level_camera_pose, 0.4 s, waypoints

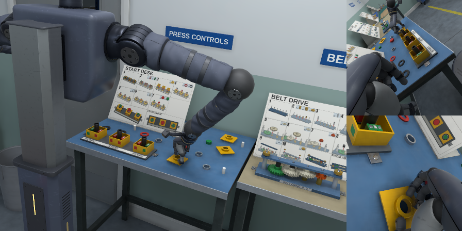R 77 695 1213, 0 100 0, -25 0 97, 23, tips 16 20 106, 17 71 107, 6 43 74, -10 40 66, -22 39 60. L -525 530 1529, 22 97 -13, -83 26 49, 19, tips 15 -23 125, 15 -70 125, 6 -43 74, -10 -41 66, -22 -39 59. Camera 700, 3 38 93, 100 -8 0
R519674553500600500475500597023t500500500i500500500m500500500r500500500l500500500 L369632632522597487417526549019t500500500i500500500m500500500r500500500l500500500

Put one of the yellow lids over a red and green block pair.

R519674553500600500475500597003t500507498i500495498m500500495r500500495l501500496 Li500501500r500500499l500500499
